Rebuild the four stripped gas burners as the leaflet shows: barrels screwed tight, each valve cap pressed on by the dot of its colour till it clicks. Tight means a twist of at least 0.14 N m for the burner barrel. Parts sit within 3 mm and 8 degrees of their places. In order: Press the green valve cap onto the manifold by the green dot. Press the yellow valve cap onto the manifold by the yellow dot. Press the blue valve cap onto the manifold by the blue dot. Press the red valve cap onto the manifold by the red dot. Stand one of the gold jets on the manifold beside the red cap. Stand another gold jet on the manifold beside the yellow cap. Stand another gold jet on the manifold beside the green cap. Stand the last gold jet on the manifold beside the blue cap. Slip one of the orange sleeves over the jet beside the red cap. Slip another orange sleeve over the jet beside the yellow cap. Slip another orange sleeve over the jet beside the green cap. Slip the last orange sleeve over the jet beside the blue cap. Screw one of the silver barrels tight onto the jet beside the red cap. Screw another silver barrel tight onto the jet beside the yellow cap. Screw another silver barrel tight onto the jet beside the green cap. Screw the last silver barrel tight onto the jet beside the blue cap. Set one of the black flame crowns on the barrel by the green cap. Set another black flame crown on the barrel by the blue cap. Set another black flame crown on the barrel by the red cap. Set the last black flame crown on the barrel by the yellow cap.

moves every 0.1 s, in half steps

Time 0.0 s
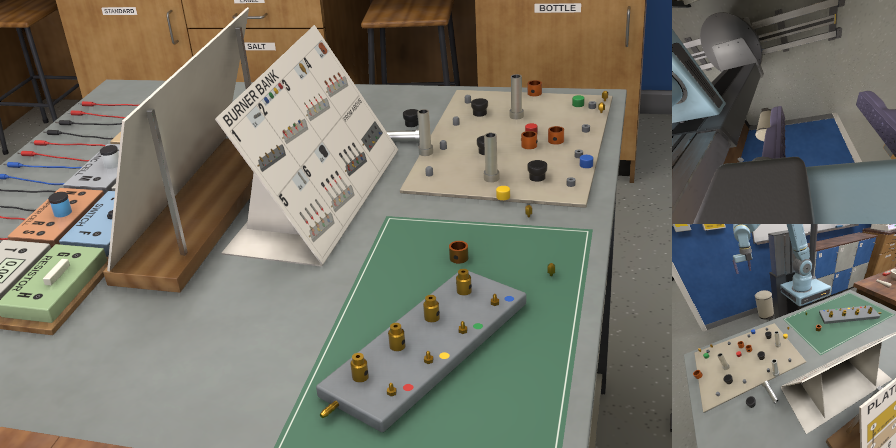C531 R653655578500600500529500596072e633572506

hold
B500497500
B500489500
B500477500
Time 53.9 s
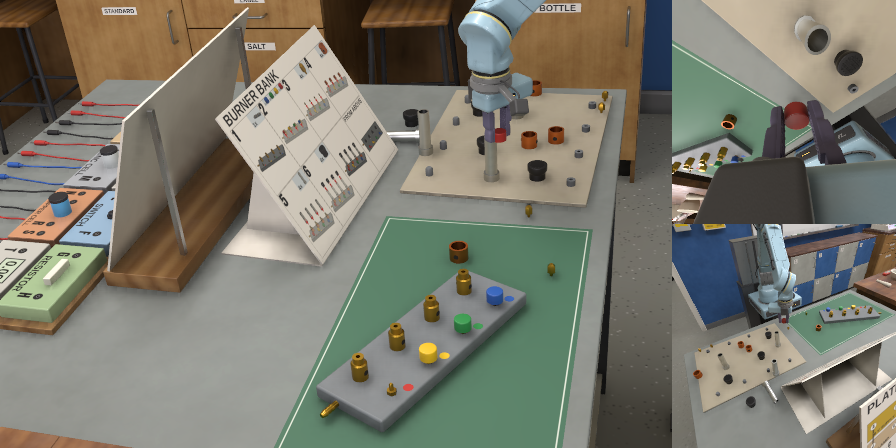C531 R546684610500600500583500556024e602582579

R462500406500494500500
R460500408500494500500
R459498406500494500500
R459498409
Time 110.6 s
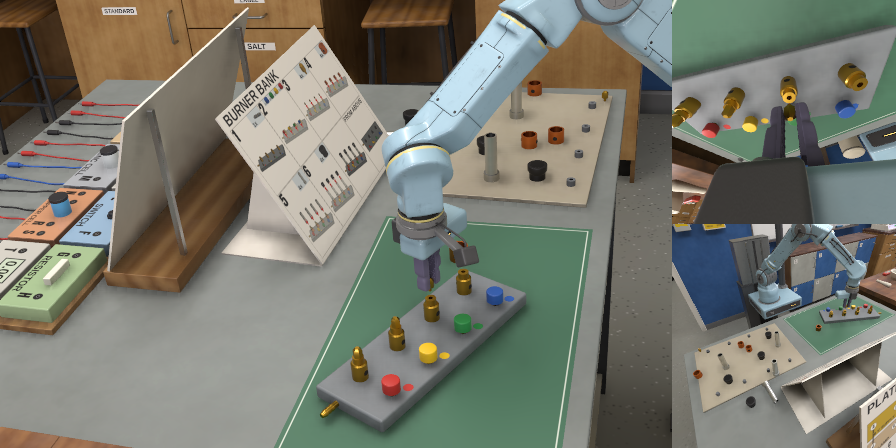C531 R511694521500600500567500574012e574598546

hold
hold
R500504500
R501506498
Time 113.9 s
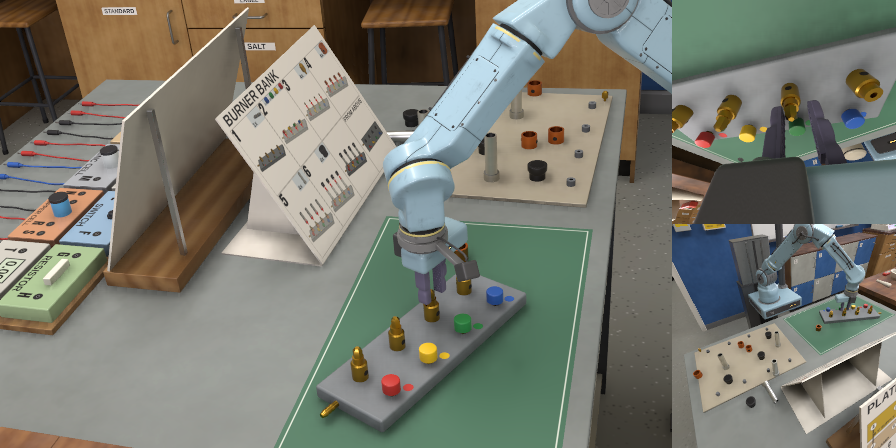C531 R510699521500600500567500574024e572600546

R498482496
R500466500
R502450504
R506446509
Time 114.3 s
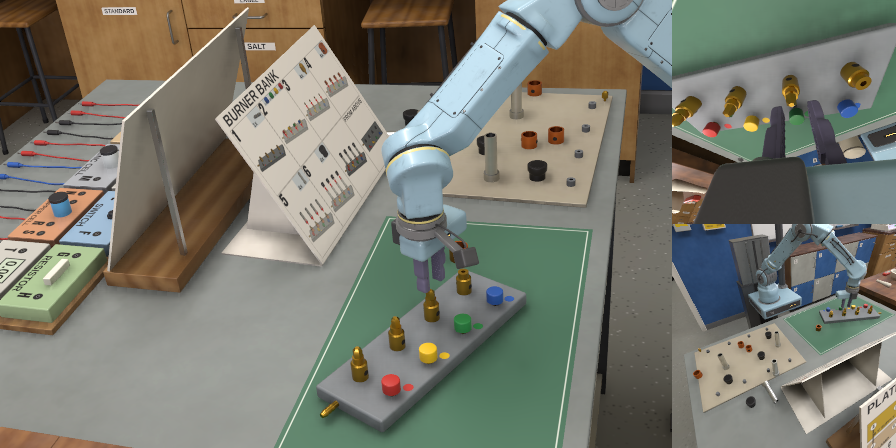C531 R510694521500600500567500574024e574597546

R518450533500502500500
R534462559
R544478576500504500500
R548492584500504500500
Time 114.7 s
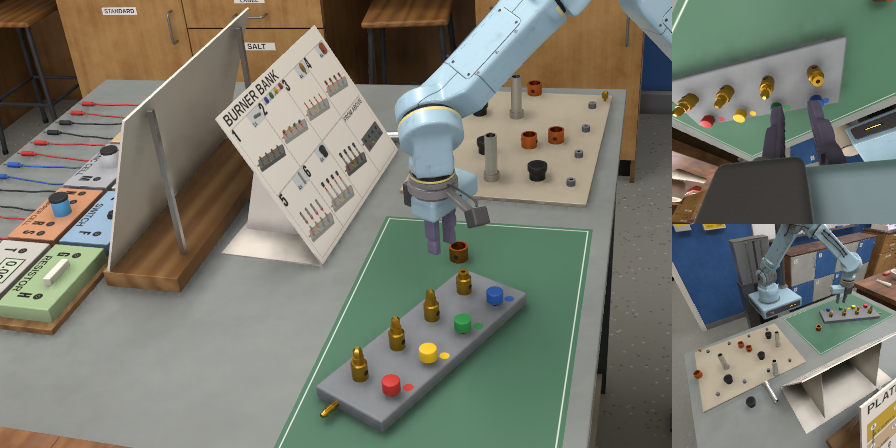C531 R516684530500600500568500573024e583589552

R550498588500504500500e542472548
R552498589500504500500
R553500587501504498500
R553502585501504498500
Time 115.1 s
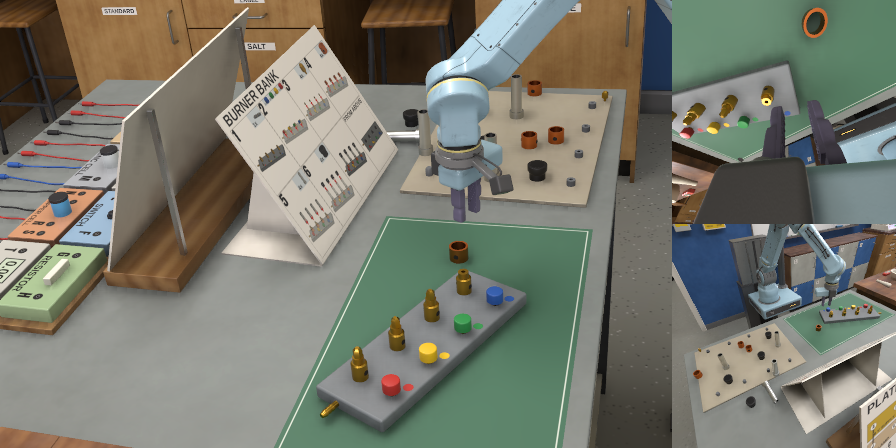C531 R527684549499600500570500571024e593583561

R551502586
R550500588500504500500
R550500588
R549500587500504500500
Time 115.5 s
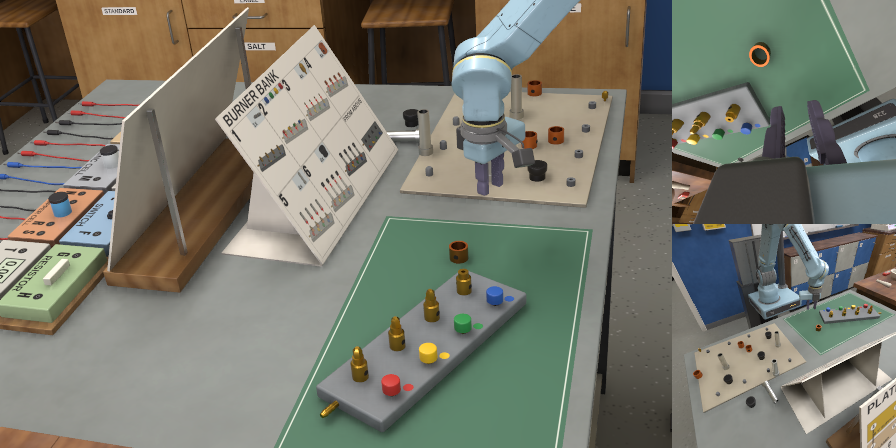C531 R539684570500600500573500569024e601580567

R549500587500504500500
R550500585501504498500
R550500588501504498500
R551500586500504500500
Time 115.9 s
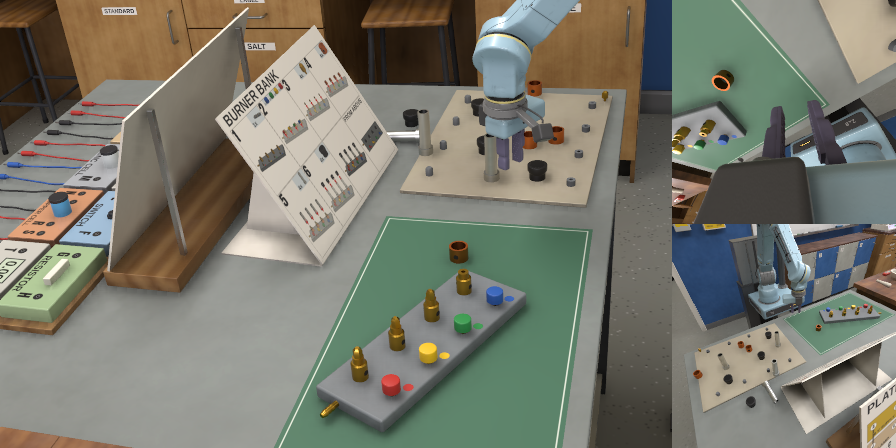C531 R549684587500600500574500567024e608578573

R553500587500504500500
R553502585500504500500
R551502583500504500500
R554500586500504500500
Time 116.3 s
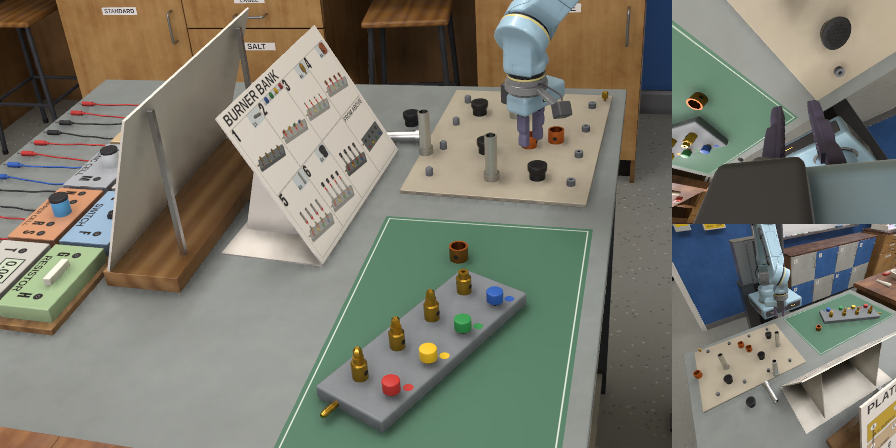C531 R562684608500600500576500564024e614577579

R550500585501504498500
R547500585501504498500e519506538
R546500587500504500500
R549500587500504500500
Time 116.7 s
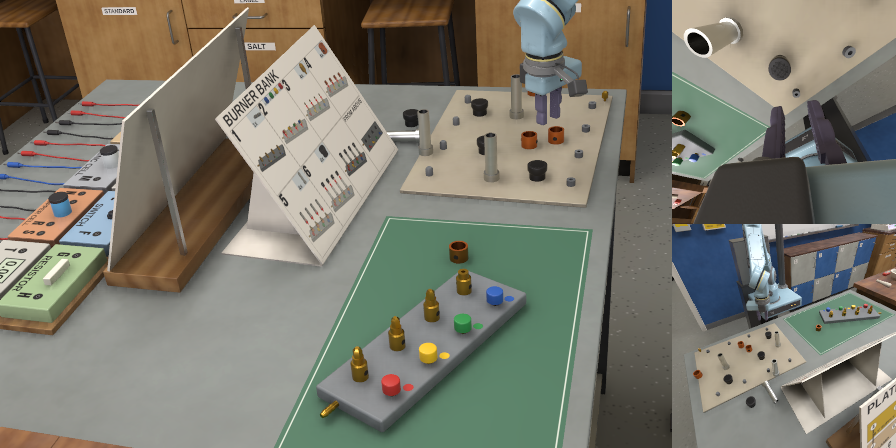C531 R571684625500600500578500562024e618578587

R550502585500504500500
R551502583500504500500
R551502586500504500500
R550500588500504500500
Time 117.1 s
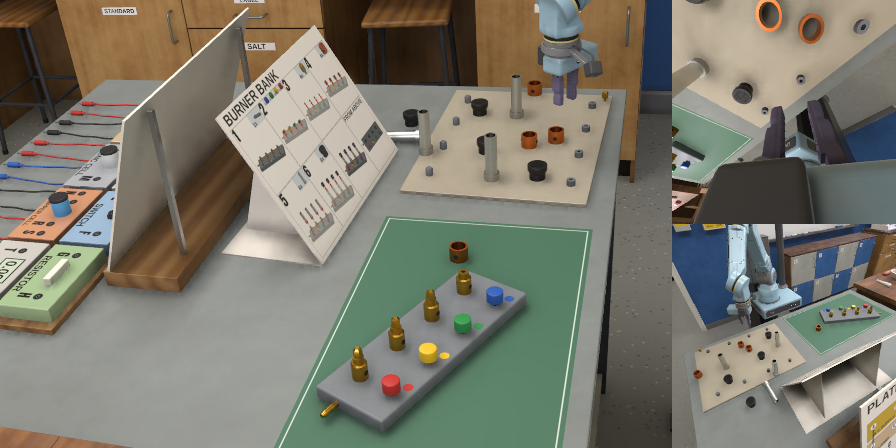C531 R583684643500600500580500560024e622581596

R549498587503504500500
R550498585503504500500
R549498582500504500500
R551498586500504500500
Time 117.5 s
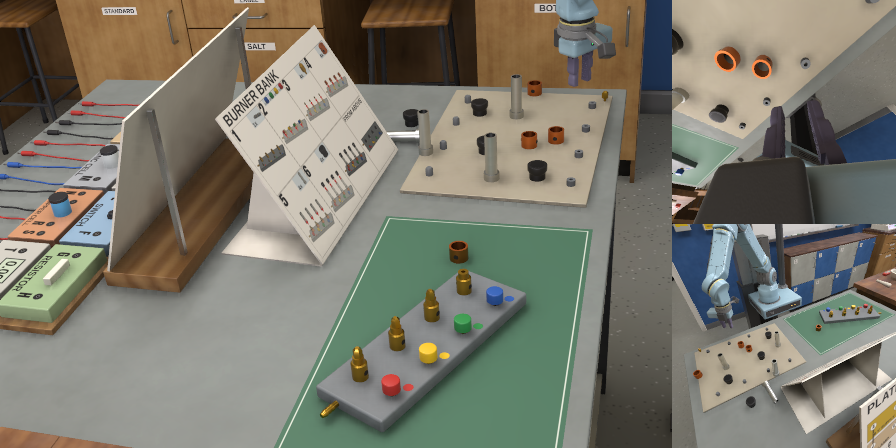C531 R593684662500600500582500558024e625586605

R553500587500504500500
R551500586500504500500
R553500587500504500500e526538553
R550504585500504500500
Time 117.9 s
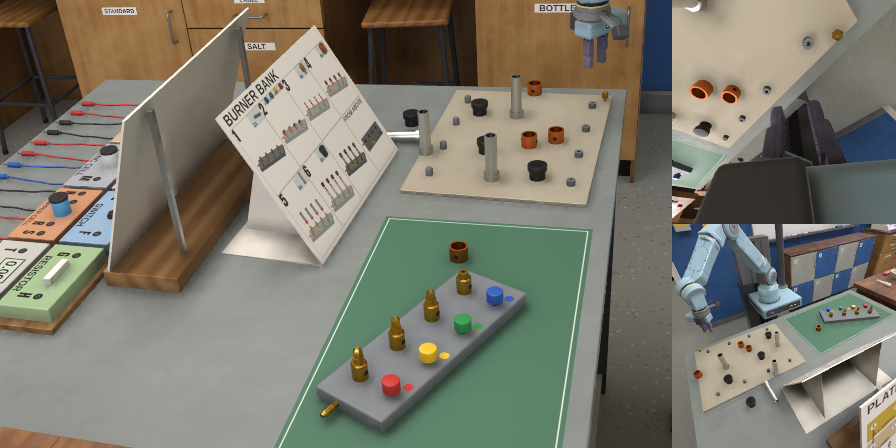C531 R605684682500600500583500556024e630593617

R546518580502504501500
R541534574502504501500
R527554549
R513564524
